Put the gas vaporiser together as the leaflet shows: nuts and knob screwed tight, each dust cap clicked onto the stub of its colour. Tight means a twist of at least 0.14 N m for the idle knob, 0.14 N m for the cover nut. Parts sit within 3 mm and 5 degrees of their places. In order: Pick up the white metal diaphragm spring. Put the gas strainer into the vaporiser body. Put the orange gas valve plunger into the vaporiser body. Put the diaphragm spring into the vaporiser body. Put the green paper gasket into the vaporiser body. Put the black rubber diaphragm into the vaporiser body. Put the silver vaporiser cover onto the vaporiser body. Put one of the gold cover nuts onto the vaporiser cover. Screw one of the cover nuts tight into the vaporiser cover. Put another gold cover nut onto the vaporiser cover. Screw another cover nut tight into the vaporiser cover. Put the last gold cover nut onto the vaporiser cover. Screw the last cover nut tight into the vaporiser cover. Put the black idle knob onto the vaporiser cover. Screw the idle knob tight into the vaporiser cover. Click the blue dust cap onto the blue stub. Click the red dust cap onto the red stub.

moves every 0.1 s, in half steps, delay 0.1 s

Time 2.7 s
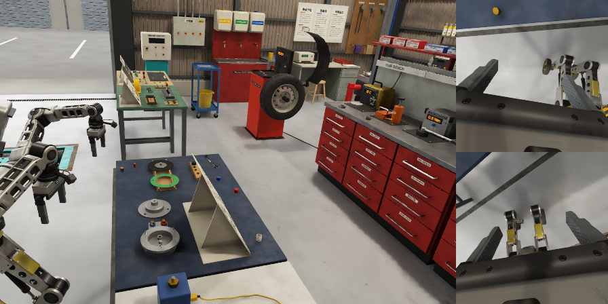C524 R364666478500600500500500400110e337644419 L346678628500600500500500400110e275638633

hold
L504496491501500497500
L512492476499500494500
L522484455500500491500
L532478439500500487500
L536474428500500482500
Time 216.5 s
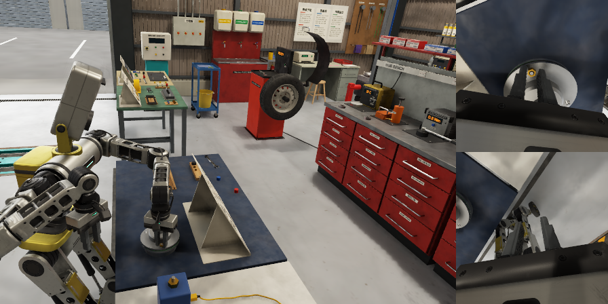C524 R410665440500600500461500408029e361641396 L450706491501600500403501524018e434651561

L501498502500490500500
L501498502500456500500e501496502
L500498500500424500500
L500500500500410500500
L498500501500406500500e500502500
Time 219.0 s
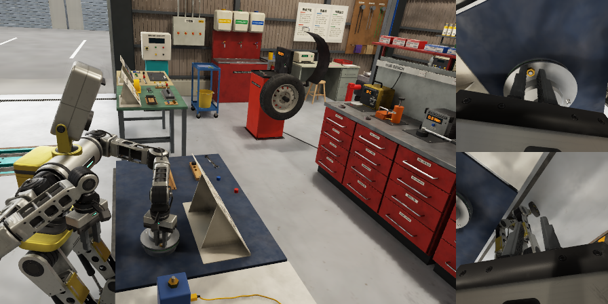C524 R410665440500600500461500408029e361641396 L450706491501600500403500525019e434651561

L500500500500456500500e501494497
L502498499500424500500
L503498501500410500500
L501500502498406501500
L501502502500406500500
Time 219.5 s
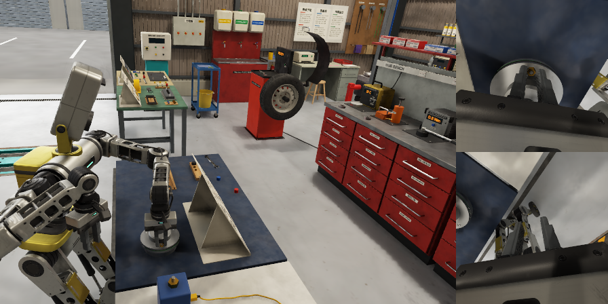C524 R410665440500600500461500408029e362641396 L450706491500600500405500470018e434651561

L501500502500414500500e500502500
L500500500500448500500
hold
hold
L500500500500500500491
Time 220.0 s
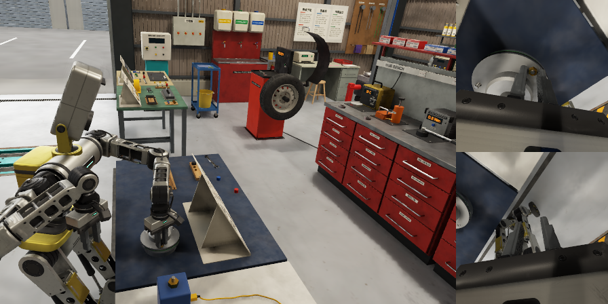C524 R410665440500600500461500408029e361641396 L450706491500600500430501428018e434652561

hold
hold
hold
L502500499500510500500
L502500499500542500500
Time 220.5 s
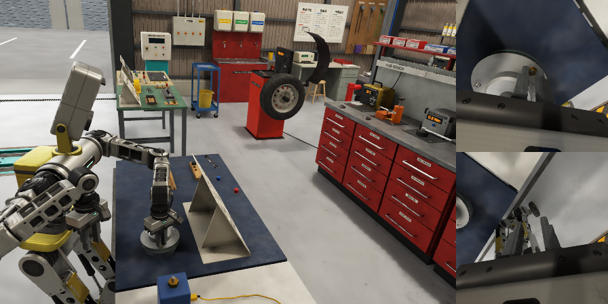C524 R409665440500600500461500408029e361641396 L450706491500600500430500429012e434652561

L502500499500576500500
L502500499500592500500e501492497
L502500499499594498500
L502500499499594498500
L502500499500586500500
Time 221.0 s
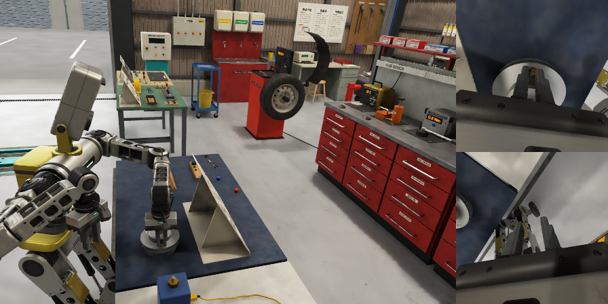C524 R410665440500600500461500408029e361641396 L450706491501600500400501493012e434651562

L500500500500552500500
hold
L499500498500502500500
hold
hold
L499500498500500500506
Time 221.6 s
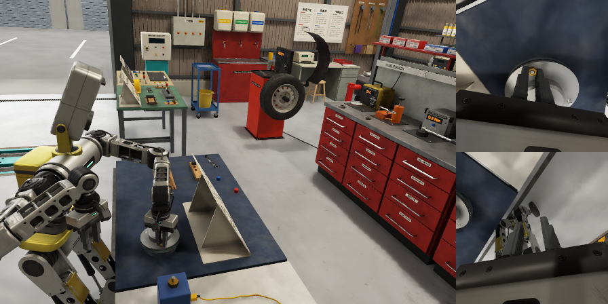C524 R410665440500600500461500408029e361641396 L450706491500600500403500525012e434651561

hold
hold
hold
L501500502500490500500
L501500502500456500500e501496502
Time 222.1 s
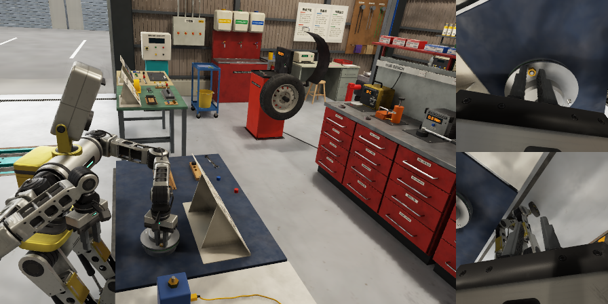C524 R410665440500600500461500408029e361641396 L450706491500600500403500524018e434651561

L500500500500424500500
L500500500500410500500
L497500499500406500500
L498500501500406500500e500500504
L500500500500416500500
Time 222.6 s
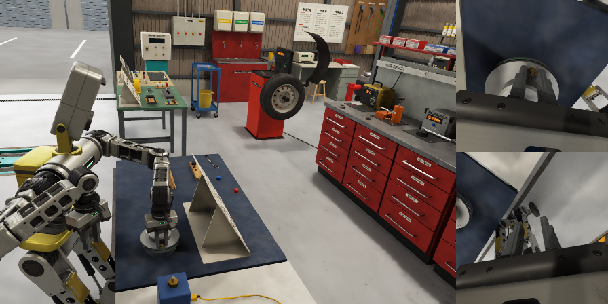C524 R410665440500600500461500408029e361641396 L450706491501600500412501453018e434652561

L501498502500448500500
hold
L500500500
L500502500500500500491
hold
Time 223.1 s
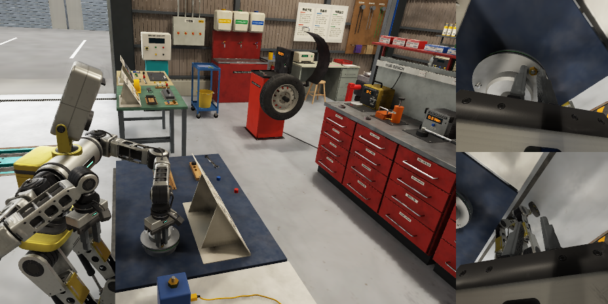C524 R410665440500600500461500408029e361641396 L450706491501600500430501428018e434652562

L500500500
hold
L501500502500510500500
L500500500500544500500
L500500500500576500500
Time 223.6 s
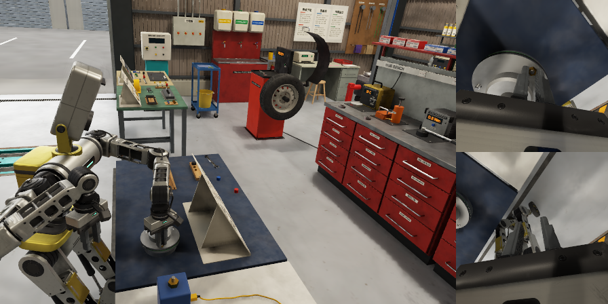C524 R410665440500600500461500408029e361641396 L450706491501600500426500433012e434652562

L502500499500590500500
L500500500500594500500
L500502500500594500500e501490502
L497502499500586500506
L497502499500552500500
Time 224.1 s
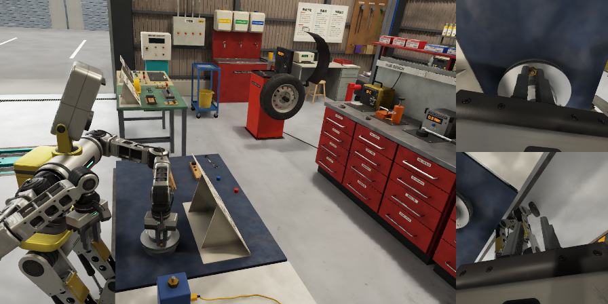C524 R410665440500600500461500408029e361641396 L450706491500600500400500510012e434651562

L497500499500518500500
L500500500
L500500500500490500500
L500500500500456500500
L500498500500424500500
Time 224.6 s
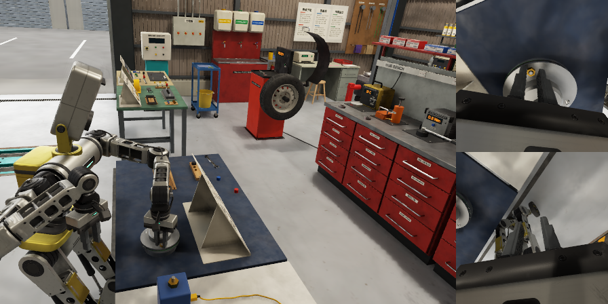C524 R410665440500600500461500408029e361641396 L450706491500600500402500518018e434651562

L500498500500410500500
L502500499500406500500e500500496
L502500499500406500500
L501500502500414500500
L501500502500448500500
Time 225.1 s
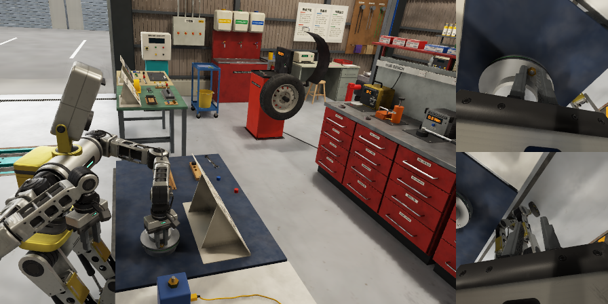C524 R410665440500600500461500408029e361641396 L450706491501600500420501440018e434652561

hold
hold
L499500498500500500491
hold
L500500500
